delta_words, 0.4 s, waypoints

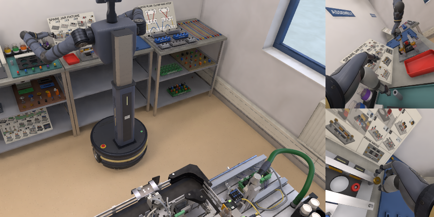R -476 1161 2210, 0 100 0, -41 0 91, 8, tips -1 31 125, 32 62 126, 6 45 69, -10 42 62, -22 41 56. L -853 1104 2038, 33 86 38, -56 50 -66, 96, tips 15 12 123, 21 -106 124, 4 -106 125, -13 -107 122, -28 -104 102. Base. Camera 1247, 5 65 76, 100 -8 0

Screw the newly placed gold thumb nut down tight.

R close 8t510510499i493489497m500500499r500500500l500500499 L right 0 B500500500
